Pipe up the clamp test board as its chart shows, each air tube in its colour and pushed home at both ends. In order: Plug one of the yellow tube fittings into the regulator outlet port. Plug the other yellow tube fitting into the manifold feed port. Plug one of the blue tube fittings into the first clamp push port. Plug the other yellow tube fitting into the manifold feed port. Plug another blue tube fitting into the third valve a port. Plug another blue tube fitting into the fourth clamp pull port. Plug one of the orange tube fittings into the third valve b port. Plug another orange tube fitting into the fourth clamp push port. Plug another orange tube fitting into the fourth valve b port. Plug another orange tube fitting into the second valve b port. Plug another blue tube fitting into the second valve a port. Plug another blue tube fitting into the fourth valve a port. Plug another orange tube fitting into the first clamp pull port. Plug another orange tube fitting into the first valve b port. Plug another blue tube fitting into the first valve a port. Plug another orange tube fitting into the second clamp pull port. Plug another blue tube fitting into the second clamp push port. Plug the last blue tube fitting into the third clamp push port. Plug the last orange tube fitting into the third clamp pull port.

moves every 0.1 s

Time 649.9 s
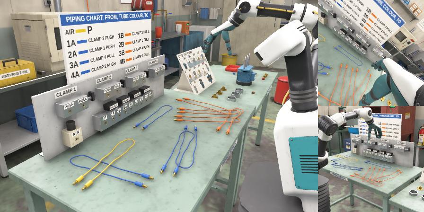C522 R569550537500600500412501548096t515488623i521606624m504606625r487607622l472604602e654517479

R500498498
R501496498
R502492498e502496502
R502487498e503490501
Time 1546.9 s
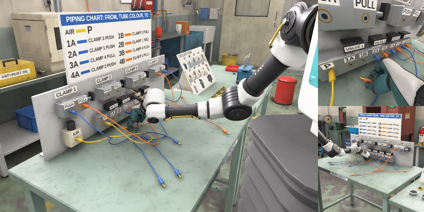C522 R468629501453588492484500599001t516534625i516555626m507544567r490540560l479540554e570579449

R501499500m500500497r500501497l500500498
R501498500
R501496500m500501497l500501498
R501494499t500510497i502490496r499501499
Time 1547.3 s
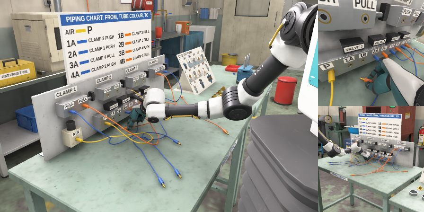C522 R468628501454588492484500599001t515534625i516556626m507545563r491541557l479541552e570579449

R501492499t500507498i501493497m500501500r499502499l500501499
R501491498m500499502r499501501l500500501
R504491497i501492498m500499503
R507491495500499500500r500499502
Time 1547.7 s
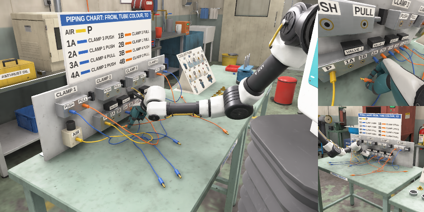C522 R469626500453588492484500599001t515534625i516556626m507544565r490542558l478541553e571579450

R511490493500496500500
R513489490500492500500
R514490488500488500500
R513490487500486500500
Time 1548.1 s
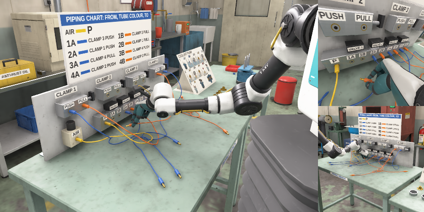C522 R474622496455588486471500596001t515534625i516556626m507544566r490541559l478541553e580578455

R511491487500485500500
R510492488500484500500m500500501l501500501
R509493488499484500500
R509494489499484500500t501508498
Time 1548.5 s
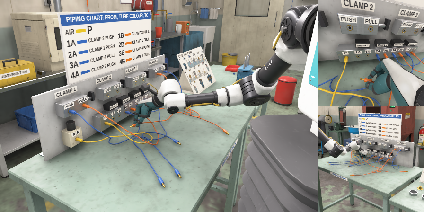C522 R478620491459588477451500587001t515534625i516556626m507544567r490541559l479541554e589572463

R508494489500485500500
R508495489500485500500
R507495489500484500500
R507495490500484500500
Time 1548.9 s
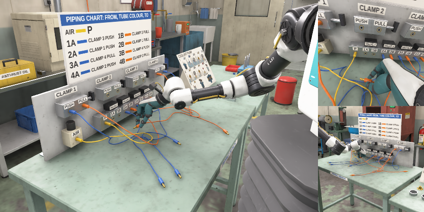C522 R482618487465588468433500574001t515534625i516556626m507544567r490541559l479541554e594565470

R507495490500485500500
R508496490500485500500
R508497490500484500500
R507496490500484500500
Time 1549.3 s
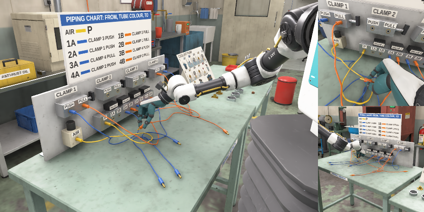C522 R485617483473588462418500558001t515534625i516556626m507544567r490541559l479541554e597557475

R507497491500485500500
R507497491500485500500
R508497491500485500500
R509498491500484500500
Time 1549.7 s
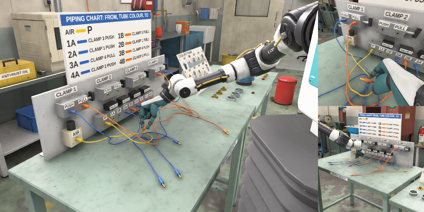C522 R488617479481588457408500539001t515534625i516556626m507544567r490541559l479541554e596549480

R509498491500484500500
R509498490500484500500
R509499490500485500500t501509498i502490497m500500499
R510499490500485500500t501510497i502489496m500500498r500501499l500500499
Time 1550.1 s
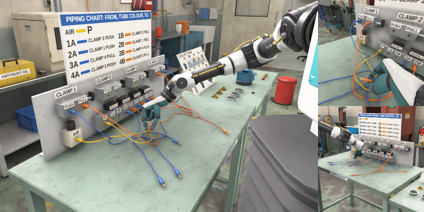C522 R492617476491588454402499518001t515534625i516556626m507544566r490541559l479541554e594543483

R510499490500484499500t501509498i502490497r500501498
R510498490500484499500t501508498i501492497r500501499
R511499490500484500500t501510497i501491497
R512500491500484500500t501508498i501493498m500500501
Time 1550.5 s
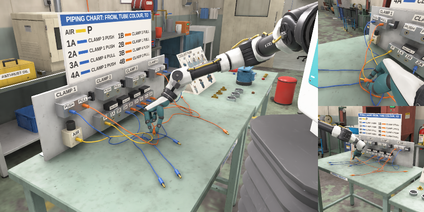C522 R497618472502588453400500495001t515534625i516556626m507544565r490542558l479541553e592541484

R514500491500485500500r500499501l500500501
R516500491500485500500
R517501493500485500500i501492497m500500501
R518502494500487500500
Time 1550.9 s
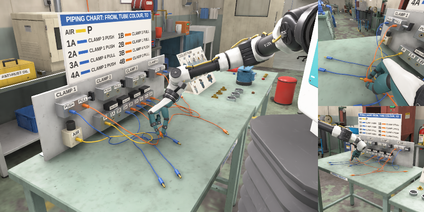C522 R504619469511588454403499475001t515534625i516556626m507544566r490541559l478541554e591541484

R519504495500492500500
R521505497
R521506500
R520506502
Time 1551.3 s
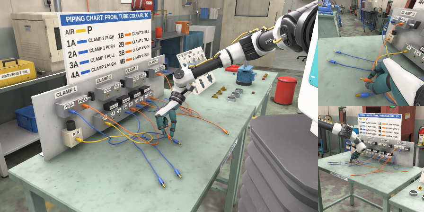C522 R512622469513588455405499470001t515534625i516556626m507544567r490541559l478541554e592535486

R517506503
R514505503
R511504504
R508502503
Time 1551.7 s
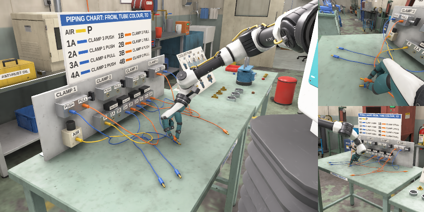C522 R518624471513588455405499470001t515534625i516556626m507544567r490541559l478541554e592531487

R504500501
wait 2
R500498499
hold
R501499500
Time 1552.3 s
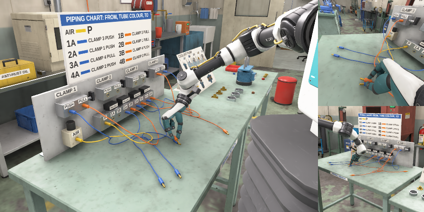C522 R518625471514588455405499470001t515534625i516556626m507544567r490541559l478541554e592531487

R502500500
R503500500
hold
R502499500
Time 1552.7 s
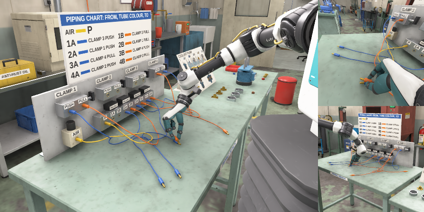C522 R519625472514588455405499470001t515534625i516556626m507544567r490541559l478541554e593531487

R501499499
hold
hold
hold
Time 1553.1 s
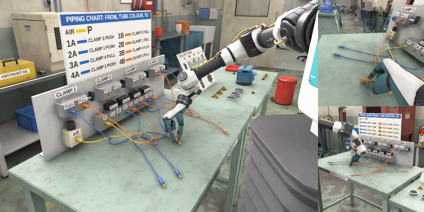C522 R519625472514588455405499470001t515534625i516556626m507544567r490541559l478541554e593531487

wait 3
Rt501506498i501495498
Rt500502500i500498500
Rt500499500i500501500
Rt500497500i500503500
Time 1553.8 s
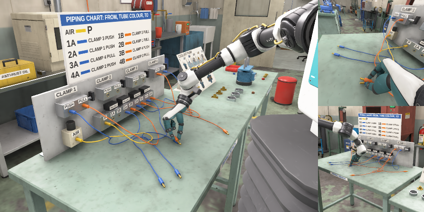C522 R519625472514588455405499470002t515533625i516557627m507544567r490541559l478541554e593531487

Rt500496499i500504499
Rt500497500
Rt501500500i499503500m500500502r500500502l500500501
Rt500502500r500498503l500500502
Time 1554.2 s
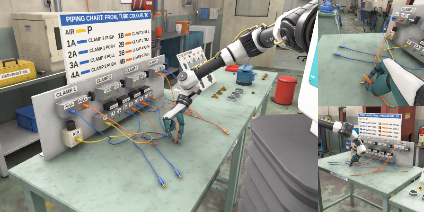C522 R519625472514588455405499470008t515530625i516561626m507544567r490541559l478541554e593531487

Ri499500500m499501504r500498503
Rt500502500i500499500r500498503l500500502
R501499500m500500502r500500502
Rm500500502r500500502l500500502
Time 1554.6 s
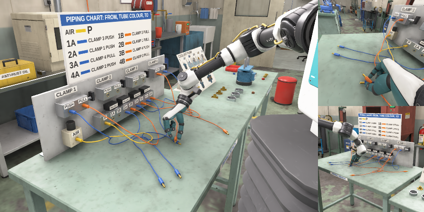C522 R519625472514588455405499470006t515532625i515561626m506545571r490539563l478541556e593531487

R500500500r500501502l501498503
R500500499m500500502
R500500499m500499501l500499501
R500499499m500499501
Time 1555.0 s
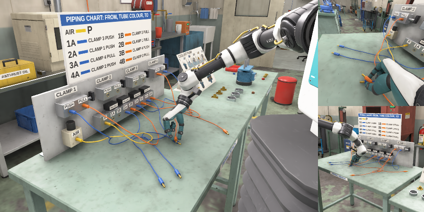C522 R519626472514588455405499470005t515532625i515561626m506544573r490540565l479539559e593533486

R500499499
R500499499l501500500
hold
hold
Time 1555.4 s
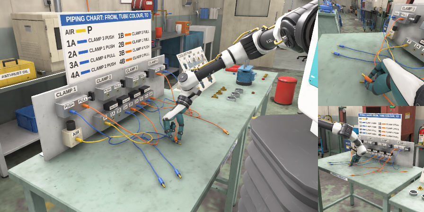C522 R519627472514588455405500470005t515532625i515561626m506544573r490540565l479539559e594534486

hold
hold
R500498498
hold
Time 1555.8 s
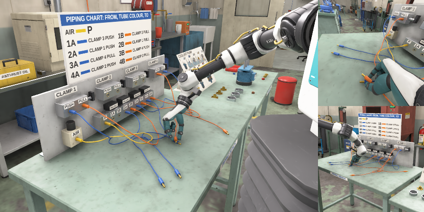C522 R519627472514588455405499470005t515532625i515561626m506544573r490540565l479539559e594534486

hold
hold
R500498499500503500500
R501498499500507500500
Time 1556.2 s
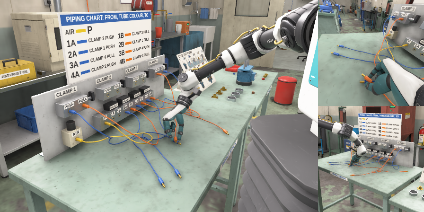C522 R519627472513588455404499472005t515532625i515561626m506544573r490540565l479539559e593533486

R501498499500509500500
R501498499500509500500
R501498499500506500500
hold
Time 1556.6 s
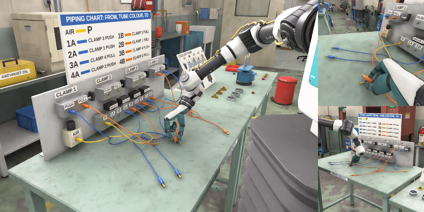C522 R519627472508588453402499483005t515532625i515561626m506544573r490540565l479539559e592527488

hold
hold
Rt500506500i501493500m500500501r500500501l500500501
hold
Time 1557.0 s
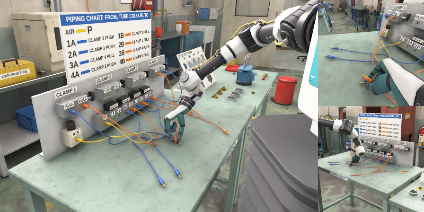C522 R519627472507588453401499483003t515533625i515560626m506544573r490540565l479539559e591527488

Rt500505499
Rt500506498i501493497
Rt501510496i502489495m500500497r500500497l500500498
Rt501514495i502487494
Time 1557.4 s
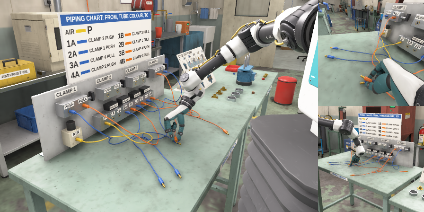C522 R519627472508588453401499483001t515534625i516558626m506544574r490540566l479539560e591527488

Rm500500497r500500497l501500497
Rt502513496i502489496m500500497r500500497l501501497
Rm500500497r500500497
hold
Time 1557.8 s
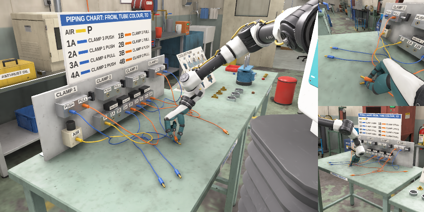C522 R519627472507588453401499483000t514535624i516557625m506544569r490540561l479540556e592527488

Rt503512496m500500497r500500497l500500498
hold
hold
R501497499m500500497r500501498l500501498
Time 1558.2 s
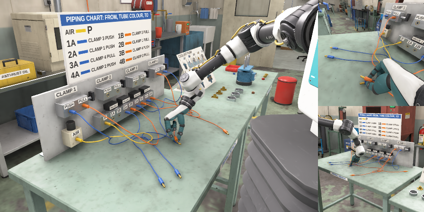C522 R519627472508588453401499483000t515535624i516557625m506544567r490540559l479540554e592527488

R501495499
R500494499
R500493499m500501498r500501499l500501499
R501491499
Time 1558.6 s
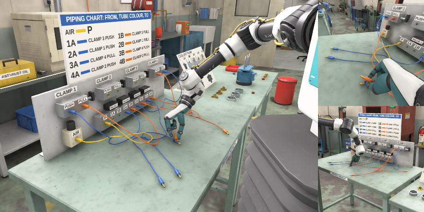C522 R519626472507588453401499483000t515535624i516557625m507544564r490541557l479541552e590524488

R501490499
Rt503513496r499501499l500500499
R500496498
hold
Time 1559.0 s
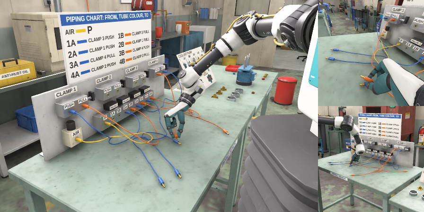C522 R519623472507588453401499483001t515535624i516557625m507545563r490542556l478542551e586520488

hold
hold
hold
R498497495t504514496r500501500
R494495491i502488496
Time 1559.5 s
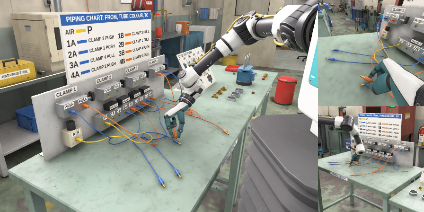C522 R519623471508588453401499483001t515535624i516557625m507545563r490542556l478542551e586520488

R488493487
R484492485t503514495
R481490485i502487495
R479490488
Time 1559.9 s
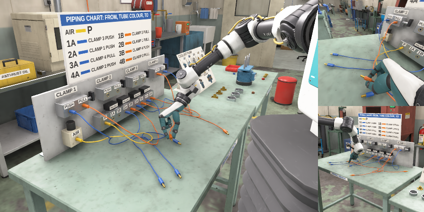C522 R513621466508588453401500483000t516536624i517558626m507545563r490543556l478542551e588523488

R477489492
R476489495
R476490499
R477490502501501500500
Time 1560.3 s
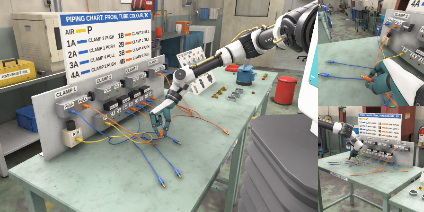C522 R503617464508588453401500483000t516536624i517558626m507545563r490543556l478542551e592535486

R479490506501504500500
R481491508500507500500
R485493508500512500500
R489495508500516500500
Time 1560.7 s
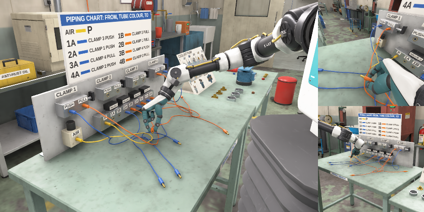C522 R495614467504588453400500493000t516536624i517558626m507545563r490543556l478542551e591541484

R492496508501518500500
R493496507501518500500
R494496506500517501500
R495497506500518501500
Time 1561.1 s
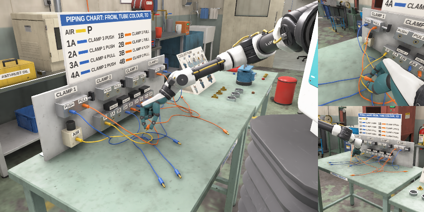C522 R492613471494588454401500514000t516536624i517558626m507545563r490543556l478542551e593538485

R496497506500518500500
R496497505500518500500
R495497505500518500500
R495497504500518500500
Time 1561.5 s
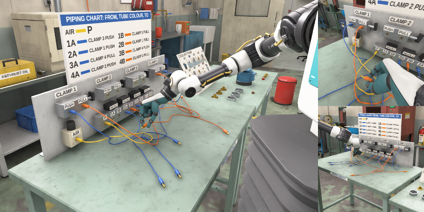C522 R489612474481588457409500542000t516536624i517558626m507545563r490543556l478542551e597543483

R495497505500517501500
R496497505500517501500t504513496
R496497506500518500500
R497497505500518500500
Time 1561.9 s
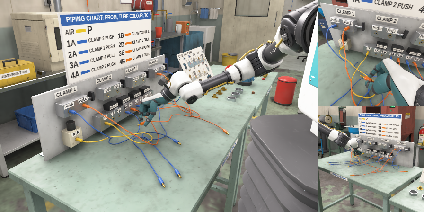C522 R487612477470588463422500563001t517536624i517557626m507545563r490543556l478542551e599550479

R497498505500518500500
R497498505500518500500
R496498505500518500500
R497499505500517500500
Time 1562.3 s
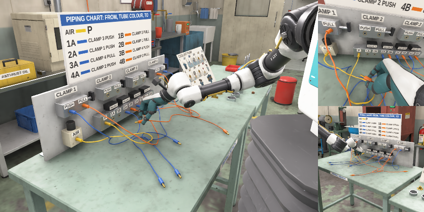C522 R485611480462588472441500581001t518536624i517557626m507545563r490543556l478542551e599560474

R496499505500517500500
R496499506500518500500
R495499506500518500500
R496499505501517500500
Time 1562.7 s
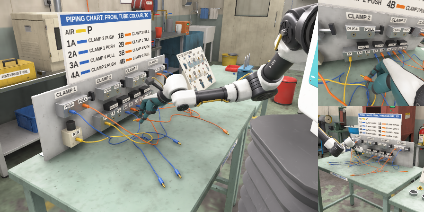C522 R484611483456588480460501592001t518536624i517557626m507545563r490543556l478542551e595570465

R496499505501517500500
R496499506500518500500
R496499506500518499500
R495499506500517499500
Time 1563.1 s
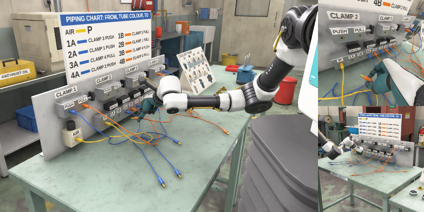C522 R482611486453588493487501599001t518536624i517557626m507545563r490543556l478542551e588578456

R496500505500517500500
R496501505500518500500
R496501506500518500500
R496500507501518500500
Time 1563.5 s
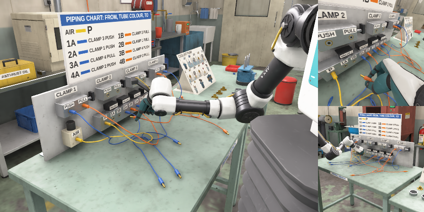C522 R480612489453588503509501600001t518536624i517557626m507545563r490543556l478542551e578582448

R495500508501518500500
R494501508500518500500
R492501508500517500500
R491501509500517500500t501514496i500487496
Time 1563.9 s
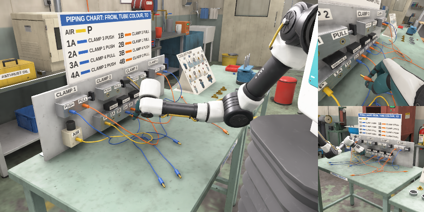C522 R477613494455588516536501593001t518536624i517557626m507545563r490543556l478542551e567583442

R489503510500514500500
R487504511500510500500
R486505511
R486504509
